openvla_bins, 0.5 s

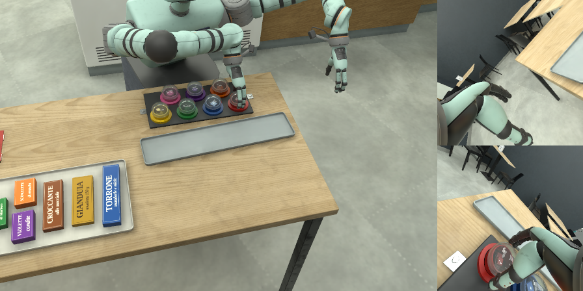R 66 -166 1434, -4 65 76, 23 75 -63, 71, tips 12 -3 105, 18 81 106, 4 81 105. L 376 -212 1377, -4 65 76, -23 -74 63, 72, tips 13 3 104, 17 -81 106, 4 -81 106. Base. Camera 1822, 3 -65 -76

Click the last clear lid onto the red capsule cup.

127 92 81 127 114 111 225 128 128 128 128 128 128 128 128 128 128 128 128 128 128 128 229 128 128 128 128 128 128 128 128 128 128 128 128
